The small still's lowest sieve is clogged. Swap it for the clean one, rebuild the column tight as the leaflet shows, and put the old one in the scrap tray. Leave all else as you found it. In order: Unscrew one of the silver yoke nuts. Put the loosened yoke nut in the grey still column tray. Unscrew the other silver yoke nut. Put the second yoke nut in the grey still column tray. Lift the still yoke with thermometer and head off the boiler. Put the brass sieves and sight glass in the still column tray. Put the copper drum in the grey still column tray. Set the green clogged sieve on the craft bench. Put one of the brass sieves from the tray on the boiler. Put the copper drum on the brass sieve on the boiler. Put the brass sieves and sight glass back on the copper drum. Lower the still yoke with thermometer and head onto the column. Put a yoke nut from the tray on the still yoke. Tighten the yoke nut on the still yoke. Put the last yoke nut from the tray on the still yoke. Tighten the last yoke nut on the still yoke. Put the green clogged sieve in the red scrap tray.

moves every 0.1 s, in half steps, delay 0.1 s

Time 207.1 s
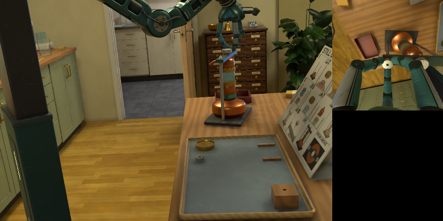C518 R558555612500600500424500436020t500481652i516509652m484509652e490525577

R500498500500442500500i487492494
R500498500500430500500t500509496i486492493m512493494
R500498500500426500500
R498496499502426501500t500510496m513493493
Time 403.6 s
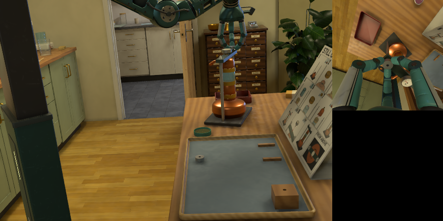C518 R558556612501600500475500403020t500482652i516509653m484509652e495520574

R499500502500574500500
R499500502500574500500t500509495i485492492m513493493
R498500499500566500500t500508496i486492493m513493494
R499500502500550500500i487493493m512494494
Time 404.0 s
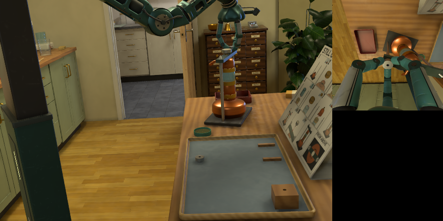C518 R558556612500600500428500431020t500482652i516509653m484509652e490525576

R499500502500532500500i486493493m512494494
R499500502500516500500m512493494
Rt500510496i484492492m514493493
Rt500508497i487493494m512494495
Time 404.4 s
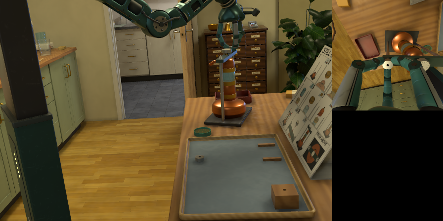C518 R558556612500600500421501439020t500482652i516509653m484509652e489526578

Rm512494495
Ri487493493m512494494
Rt500506497i490495495m509495496
Rt500502499i496498499m503498499
R497500501t500499500i501500500m499500500
Rt500499500m499501500
Rt500498500i501501500m498501500
Rt500498500i502501500m498501500
R500500500t500494500i505503499m495503500
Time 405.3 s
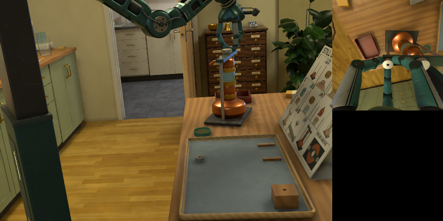C518 R558556612500600500421500439026t500479652i519511654m482510653e489526578

Rt500495500i505503499
Ri503502499
hold
hold
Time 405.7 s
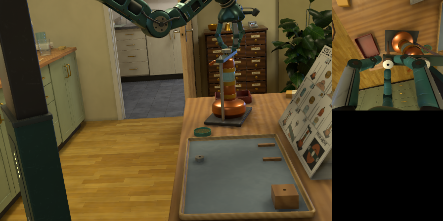C518 R558556612500600500421500439035t500474652i523513652m478513653e489526578

hold
R500498500500496500500
R500498500500478500500
R500500500500454500500
R498500499500424500500
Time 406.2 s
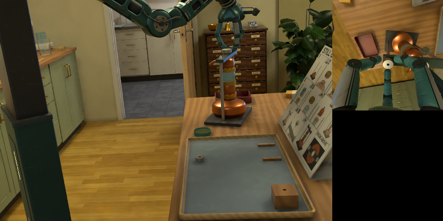C518 R558555612500600500432500427035t500474652i523513652m478513653e490525577

R501500498500402500500
R503500499500392500500
R503500499500390500500
R500498500502390501500
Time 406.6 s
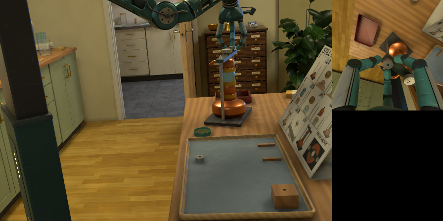C518 R558556612500600500509500400035t500474652i523513652m478513653e498516575

R500498500502394501500
R502498501502412501500
R500498500500436500500
R498498499500466500500
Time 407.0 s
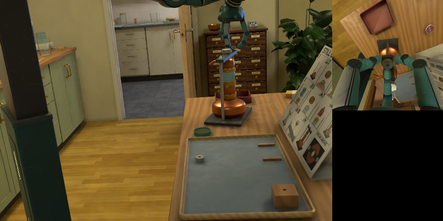C518 R558555612500600500558500419035t500474652i523513652m478513653e506498577

R498500499500488500500
hold
hold
Rt500502500i498499500m503498500
Rt500504500i496498500m505497500
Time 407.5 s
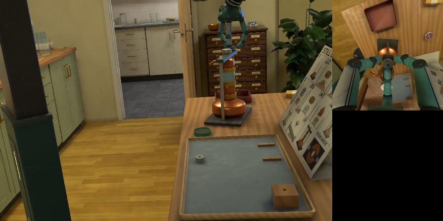C518 R558555612500600500563500422035t500475652i523513652m478513653e507496577

Rt500504500
Rt500504500i496498500m505497500
Rt500504500i496498500m505497500
Rt500504500i496498500m505497500
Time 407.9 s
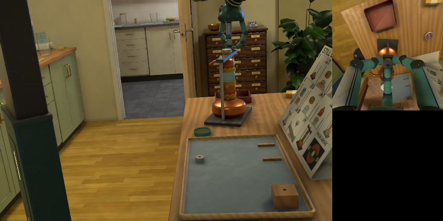C518 R558555612500600500563500422024t500480652i518510652m483510653e507496577

Rt500504500i496498500m500500499
Rt500502499i496498498m505497497
Rt500507496i490494494m512493493
Rt500508496i488493494m514492493
R500500500500502500500t500508496i489494494
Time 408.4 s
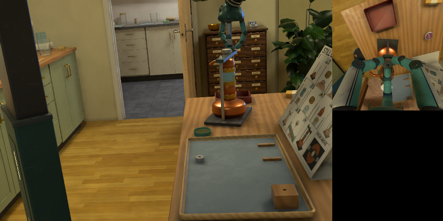C518 R558555612500600500562500422020t500482652i516509652m484509652e507496577

R500500500500514500500
R500500500500530500500
R500500500500550500500
R499500502500564500500
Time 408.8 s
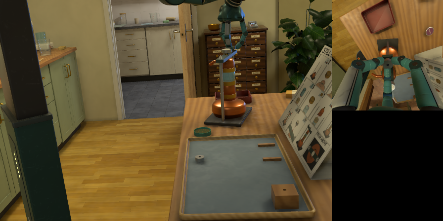C518 R558555612500600500546500411020t500482652i516509652m484509652e504504576

R499500502500572500500
R499500502500574500500
R499500502500574500500
R499500502500574500500
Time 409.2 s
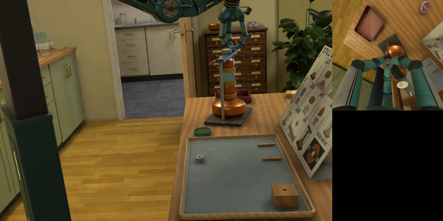C518 R558555612500600500488500401020t500482652i516509652m484509652e497517575

R500500500500574500500
R500502500500574500500t500509496i488493494m514492493
R499502502500572500500t500508497i489494495m512493494
R499500502498570499500i489494494m513492493
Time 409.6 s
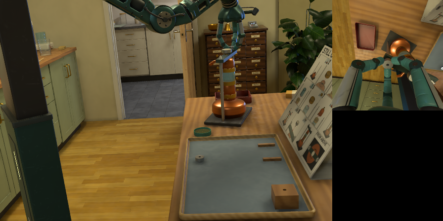C518 R558556612500600500445500417020t500482652i516509652m484509652e492524576

R499502502498558499500t500510495i487493493m515491492
R499502502500544500500t500509496i488494494m513492493
R499502502500524500500i487493493m514491492
Rt500511495i485492492m516490491
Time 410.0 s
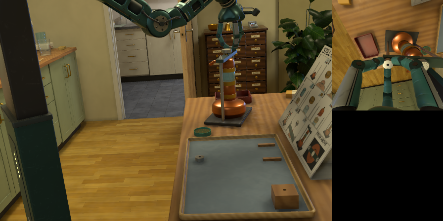C518 R558556612500600500421500439020t500482652i516509652m485509652e489526577

Rt500509496i487493493m514491493
Rt500508496i488494494m513492494
R500500500t500506498i492495496m509495496
Rt500502499i497498499m503498499
Rt500499500i501500500m499500500
R500500500
Rt500498500i501501500m499501500
Rt500498500i502501500m498501500
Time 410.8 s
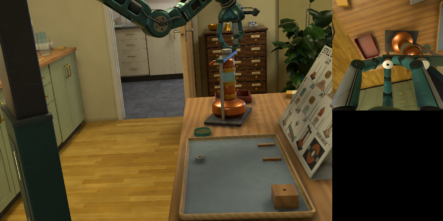C518 R558555612500600500421500439024t500480652i518511652m483510653e489526578

Rt500495500i504502500m495503500
Ri504502500
hold
hold
hold
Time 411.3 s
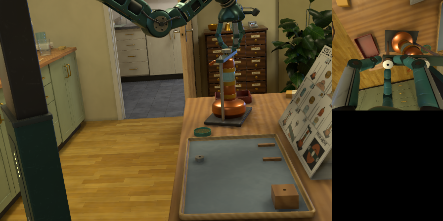C518 R558556612500600500421500439034t500475652i522513652m478513653e489526578

hold
R500498500500496500500
R500498500500478500500t500499500
R500500500500454500500
R500500500500426500500
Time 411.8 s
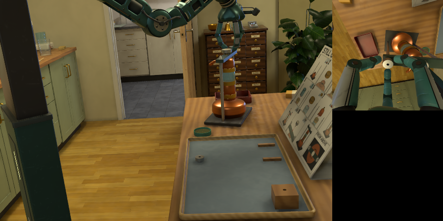C518 R558556612500600500437500423035t500474652i522513652m478513653e490525577

R501500498500404500500
R503498499502392501500
R503500499502390501500
R502500501502388501500
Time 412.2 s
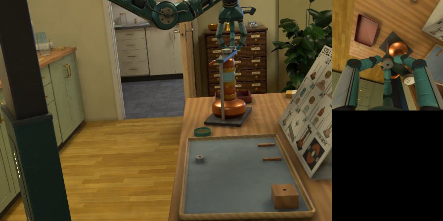C518 R558556612500600500508500400035t500474652i522513652m478513653e498516575

R500500500500392500500
R499498502500412500500
R499498502502436501500
R500500500502466501500
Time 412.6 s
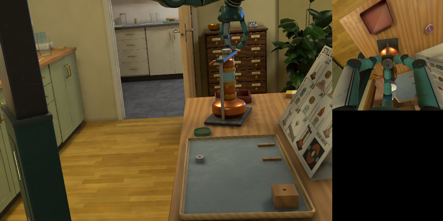C518 R558556612500600500558500419035t500474652i522513652m478513653e506498577

R498500499500488500500
hold
R500500500500500500500
hold
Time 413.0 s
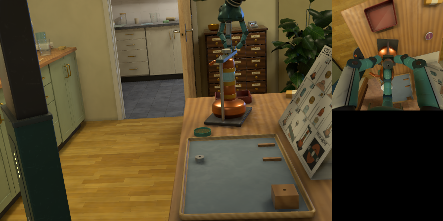C518 R558556612500600500563500422035t500474652i522513652m478513653e507496578

hold
Rt500502500i498499500m503498499
Rt500504500i496498500m505497499
Rm505497500
Rt500504500i496498500m504498500
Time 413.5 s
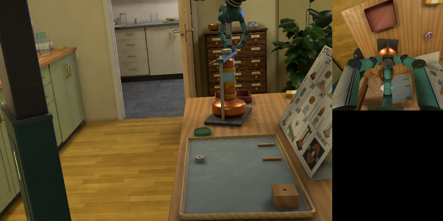C518 R558556612500600500563500422029t500477652i520512652m481511652e507495578

Rt500504500i496498500m504498500
Ri496498500m499500500
Rt500504501i496497500
Rt500499500i499499499m502499499
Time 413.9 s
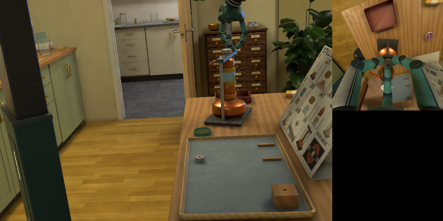C518 R558555612500600500563500422023t500481653i517510653m482510653e507495577

Rt500504498i493496496m509495496
Rt500507496i489494494m514492494
R498500499500502500500t500508496i488493494m513492494
R500500500500514500500
R499500502500530500500
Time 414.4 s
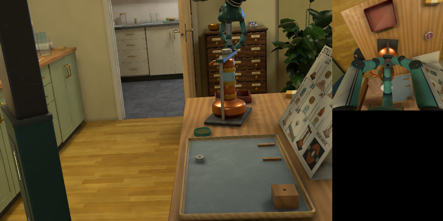C518 R558556612500600500560500420020t500482651i516509652m484509652e506498577

R500500500500550500500
R500500500500566500500t500507497
R500500500500572500500
R497500501500574500500
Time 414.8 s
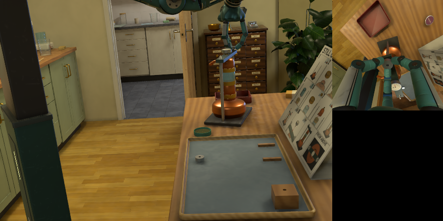C518 R558556612500600500515500401020t500482651i516509652m484509652e501511575

R497500501500574500500
R497500501500574500500
R497500501500572500500t500508496i487492493m513492493
R497500501500572500500t500510496i486491492m515491492
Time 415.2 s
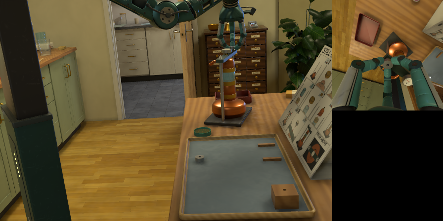C518 R558556612500600500463500407020t500482651i516509652m484509652e495521575

R497500501500574500500t500511495i484490491m517491491
R499500502498572499500i484490491
R499500502498560499500i484490491
R499500502498542499500i484490491
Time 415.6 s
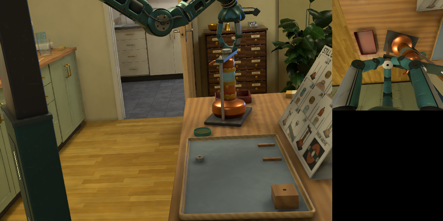C518 R558556612500600500428500431020t500482651i516509652m484509652e490525577

R499500502500522500500
R499500502500508500500
hold
hold
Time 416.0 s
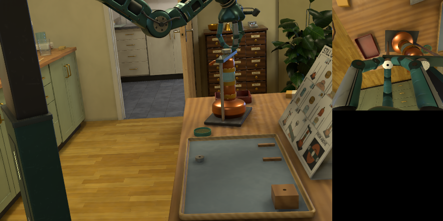C518 R558556612500600500421500439020t500482651i516509652m484509652e489526577

Rt500505498i492495496m508495496
Rt500501500i499500500m501500500
Rt500499500i501500500m499500500
Rt500498500i501501500m499501500
Rt500498499i501501499m498501499
Rt500497500i502501500m498501500
Rt500496500i504502500m495503500
Rt500496501i504503500
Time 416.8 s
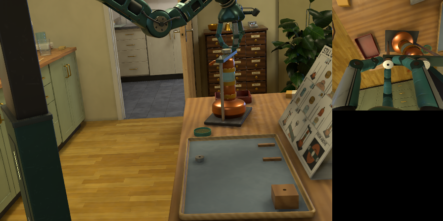C518 R558556612500600500421500438028t500478652i520511652m481511652e489526578

Ri503502500
Ri501501500
Rt500499500
hold
R500500500500488500500
